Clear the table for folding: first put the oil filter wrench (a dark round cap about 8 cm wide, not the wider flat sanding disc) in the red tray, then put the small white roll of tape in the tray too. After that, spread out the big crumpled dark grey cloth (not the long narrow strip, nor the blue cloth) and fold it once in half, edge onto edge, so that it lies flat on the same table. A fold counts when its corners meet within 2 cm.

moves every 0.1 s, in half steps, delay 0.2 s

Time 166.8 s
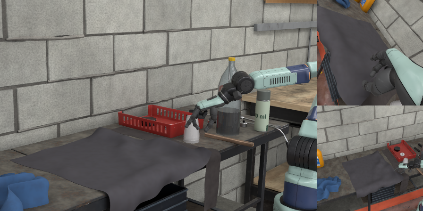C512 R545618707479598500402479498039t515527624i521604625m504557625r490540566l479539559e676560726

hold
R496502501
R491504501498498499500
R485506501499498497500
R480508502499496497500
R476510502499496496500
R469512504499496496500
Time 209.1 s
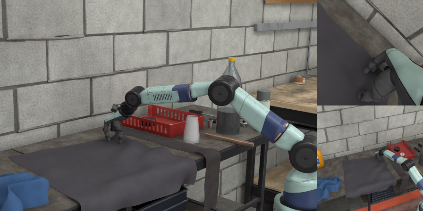C512 R454647757498600501420497560047t515501624i524555626m506571625r490540566l478539560e565580702

Ri499493498
Rt500519500i497492496m500494498r500500499l501500499
Rt502535497i496487494m499486496r500500497l501500497
Rt503547491i495485492m499481493
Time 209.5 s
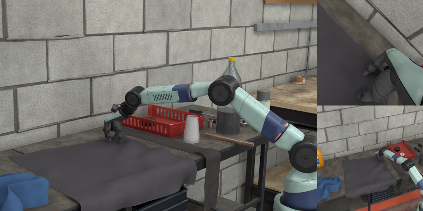C512 R454647757498600501420497560043t515501624i524548625m506571625r490540566l478539560e565580702

Rt503542488i495485493m499479492r500500497l501500497
Rt502534488i497492496m499477492r500500497l501500498
Rt502532488m500476491l501500498
Rt502533487m501474490r500500497l500500498
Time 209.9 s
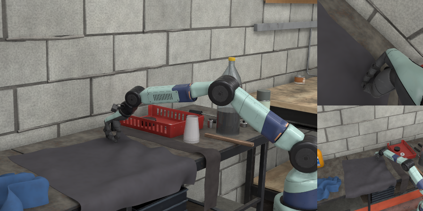C512 R454647757498600501420497559010t517525623i519534619m504566625r490540562l479539556e565580702

Rt502534486i498495497m501474489l500500498
Rt501536485m496471488r500501497l500500498
Rl500501498
Rm500477489r500501498
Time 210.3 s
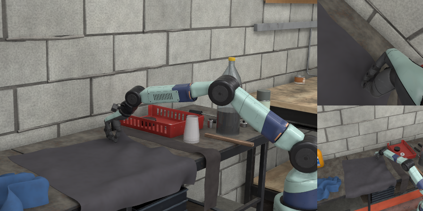C512 R454647757498600502420497559004t518528623i520536620m505558625r490540559l479539553e565580702

Rt504531486m500495499r500501499l500501499
Rt499502503i503507503m502510510r500499509l500499507
Rt499505502m501509509r500499509
Rt499505502
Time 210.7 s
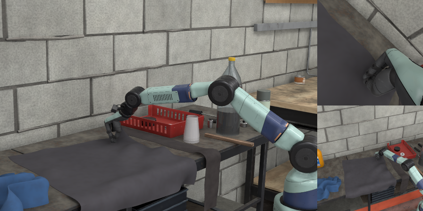C512 R454648757498600501420497560000t516534623i522542623m505539618r490540559l478540553e565580702

Rt499508500
R500500500t500507500
Rt500508500
Rt500509499
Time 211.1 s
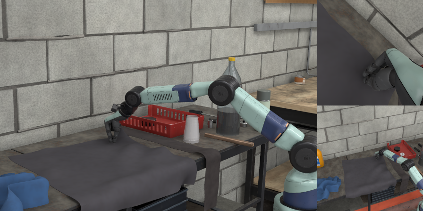C512 R454647757498600501420497560000t515538625i524547625m506547625r490540566l478539559e565580702

Rt500510498i499498499
Rt502521491i496491496m499491495r500500498l501500499
Rt504534482i494484492m498484490r500500497l501500497
Rt506543476i492480490m497480487r500500497
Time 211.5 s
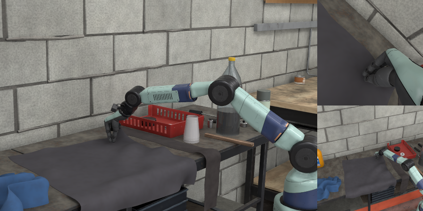C512 R454647757498600501420498560000t515542625i524548625m506548626r490540566l479539559e565580702

Rr500500497l501500497
Rt505539478r500500497l501500498
Rm497482488r500500497l500500498
Rr500500497l500500498
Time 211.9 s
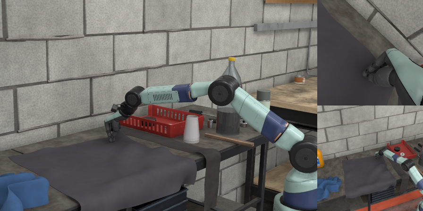C512 R454647757498600501420498560000t516546624i525547625m506546625r490540562l479539556e565580702

Rt505538477r500500497l500500498
Rr500501497l500501498
hold
Rl500501499
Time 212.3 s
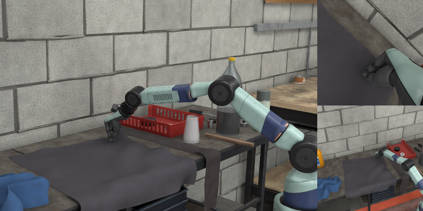C512 R454647757498600501420497560000t515546624i525547625m506546625r491540559l479539553e565580702

Rr499501499l500501499
hold
Rr500501499l500501499
Rr500502499
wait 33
R497476497500496500500
R495454490501494503500t504531482i494487493m498487490r500500501l500500501
R490444469501488503500t502511494i498497498m500501497r500499504
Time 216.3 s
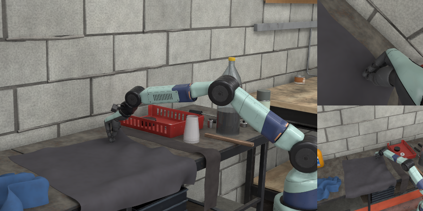C512 R454647757498600501420497560000t515547624i525547625m506546625r490543556l478542551e565580702

R486454444501484503500t500490500i500510501m501514502r500498508l501498505
R479472414501478503500t499484501i498508500m501514501r500498505l501497507
R474486393501476503500t499486501i499510500m500511501
R471496379503474503500i499507500r500500502l500499504
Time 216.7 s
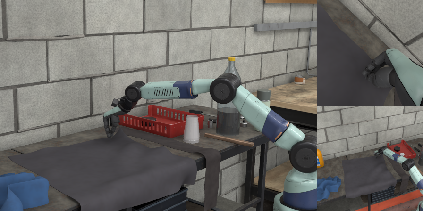C512 R452640753497600502417496555000t516546623i525551625m506551624r490542560l478541553e566577701

R471500377503474503500r500500502
R473506391501476503500r500500502
R477516409501480503500r500500502
R483532439
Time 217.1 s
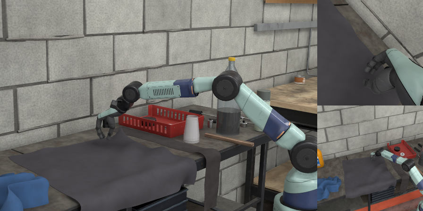C512 R448639735495600503410494543014t515532624i524561625m506562625r490541564l478539559e567574695

R488546462
R493550483
R493546495
R484532509
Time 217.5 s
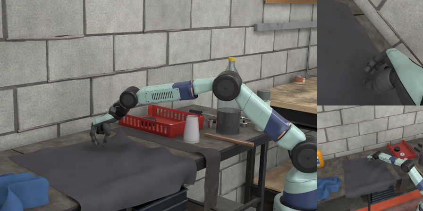C512 R445642723493600503407493535015t515532624i524561625m506562625r490541566l478539560e566574692

R470516524
R463510533
R459510538
R458510540
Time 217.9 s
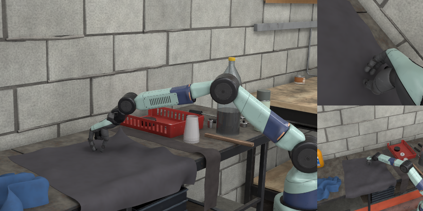C512 R442647723493600503407493535015t515532624i524561625m506562625r490541566l478539560e563577692

R459510537
R471512528t499502500
hold
Rt498503500
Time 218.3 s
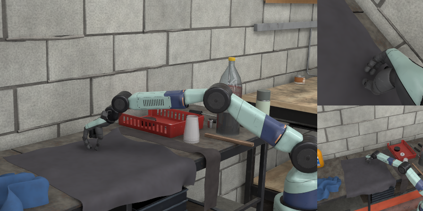C512 R435647730494600503407493535016t516530624i524561625m506562625r490541566l478539560e557590697

hold
hold
hold
hold
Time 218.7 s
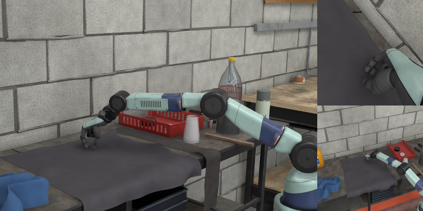C512 R434647731493600502407493535015t516532625i524561625m506562625r490541566l478539560e556592698

hold
hold
Rt498501500
hold
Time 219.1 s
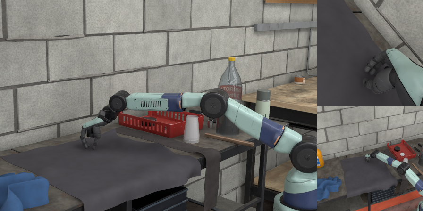C512 R434647731493600503407493535015t516532625i524561625m506562625r490541566l478539560e556592698

hold
hold
Rt497501499
hold
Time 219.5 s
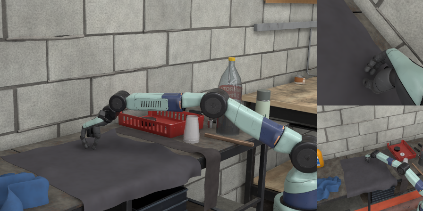C512 R434647731493600503407493535015t515532625i524561625m506562625r490541566l478539560e556592698

hold
R490510511501500504500
R481508519503500510500
R472508526504500512500t499500500
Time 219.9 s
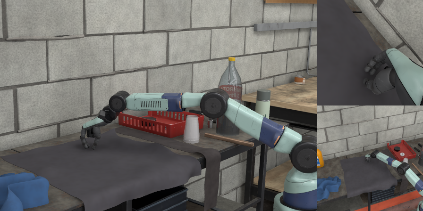C512 R434647731493600503407493535014t514533624i524561625m506562625r490541566l478539560e556592697

R469508527505500515500
R468508529505500515500
R474508527506500513500t500500501
R480510521
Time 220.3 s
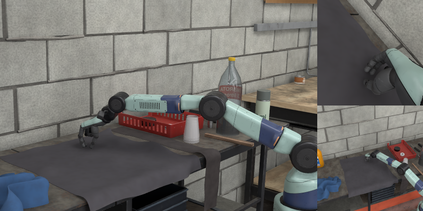C512 R430647734488599504407487535014t514532624i524561625m506562625r490541566l478539560e555595699

R489510513502500505500
hold
hold
Rt500498500
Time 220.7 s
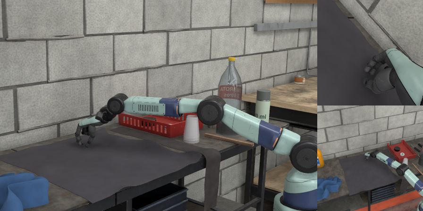C512 R427647737483598507408481535013t514533624i524561625m506562625r490541566l478539560e554599700

hold
Rt500497500
R499506502t500491501i500506500m500506500
R502482501t500477500i500518500m500518500
R509454499501500503500t501474500
R525432494502498505500t501475499
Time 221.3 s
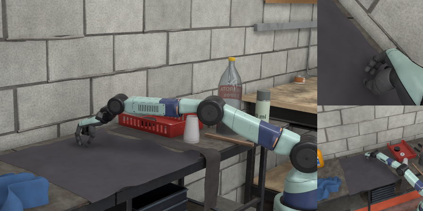C512 R426647738482598507408481535018t515532624i524565625m506565625r490541566l478539560e554599700

R544422488502498507500t500494500
R572438483503496510500t499504500
R597452477503494510500t499508501
R620464472504492512500
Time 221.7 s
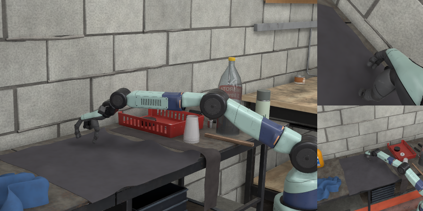C512 R430637736479598507408478534057t515507624i524579625m506580625r490541566l478539560e561584699

R642466465504490512500
R656466462504490514500
R667464459504490514500
R670466458504490514500
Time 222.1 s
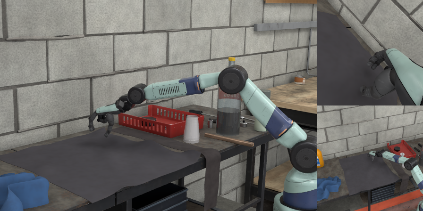C512 R446631733473596509409472530051t515514625i524579625m506580625r490541566l478539560e575565696

R668470457504488514500
R660476461504488514500
R643484468504488514500
R627490471504490514500
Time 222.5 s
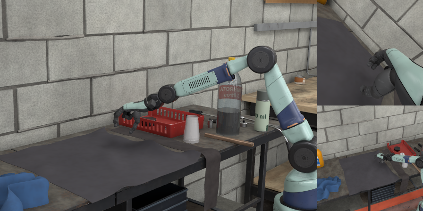C512 R472625727464593509410463524050t515514625i524579625m506580625r490541566l478539560e600547696

R615496475504490514500e615480522
R612502476503490516500e606484506
R612506478500488517500e596484485
R621510477500486519500e585482452
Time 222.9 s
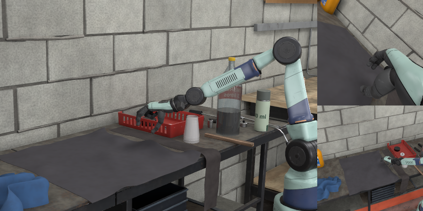C512 R496622721454588510413453517050t515514625i524579625m506580625r490541566l478539560e627540700

R635514473501484522500
R649518470500484523500
R658524467500482523500
R656526468500482523500
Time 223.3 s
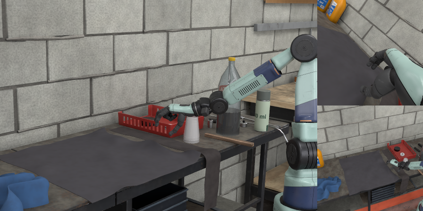C512 R515623717443582508419443511050t515514625i524579625m506580625r490541566l478539560e639537687

R644530470500484523500
R619532476499486521500
R584536485498490516500
R551544493500494513500
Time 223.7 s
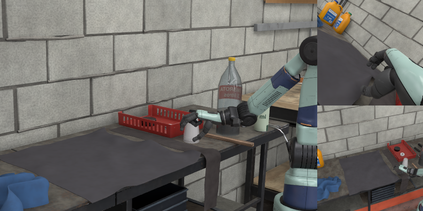C512 R537626713434575504425434503050t515514625i524579625m506580625r490541566l478539560e639537669

R530554500499498508500
R516560502500500506500
R510562501500500506500e529532682
R506554500e521538656
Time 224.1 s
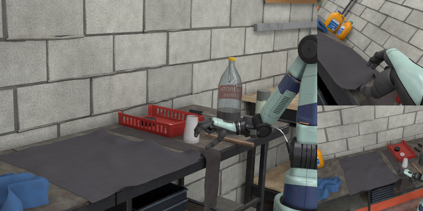C512 R548634710427569501431427500050t515514625i524579625m506580625r490541566l478539560e642537687

R504536499
hold
hold
hold
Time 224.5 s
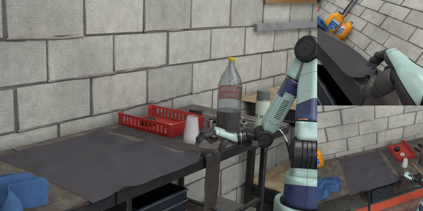C512 R549642710426567501433426500050t515514625i524579625m506580625r490541566l478539560e645541705

hold
R485500499
R473498499
R460498499
R458498498
